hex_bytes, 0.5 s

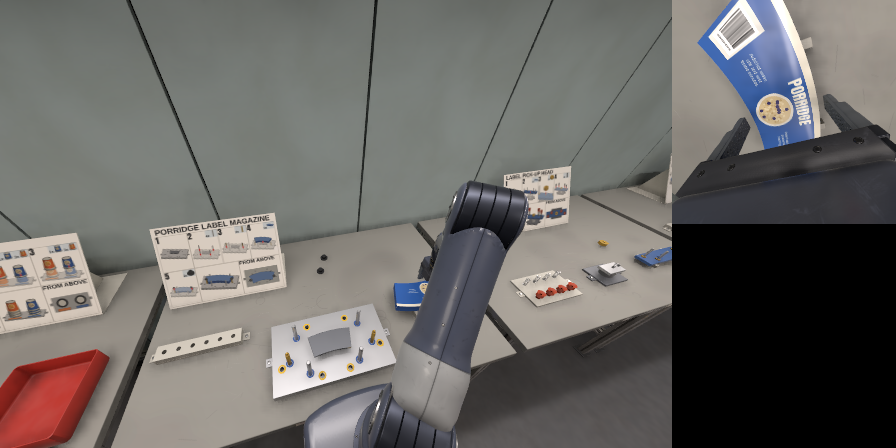R 339 695 483, 0 100 0, 24 0 -97, 108. Base. Head -14 39. Camera 1623, 0 63 78, 100 0 0

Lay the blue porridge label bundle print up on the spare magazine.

80680395180080080003B800800800800800
